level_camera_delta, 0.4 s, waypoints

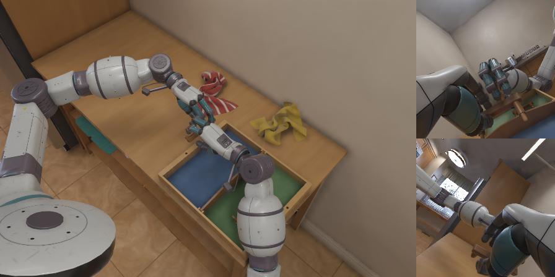R -51 913 670, -54 64 55, -46 -77 44, 36, tips 21 30 153, 30 86 154, 5 87 154. L -25 913 727, 46 76 -45, -54 65 54, 10, tips 21 -41 153, 30 -71 155, 5 -72 154. Base. Camera 1114, -1 81 59, 100 1 0

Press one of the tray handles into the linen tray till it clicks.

R494508508500500500499t500500500i500500500m501500500 L499500500500500500490t502477492i500517493m501506498 B500500500
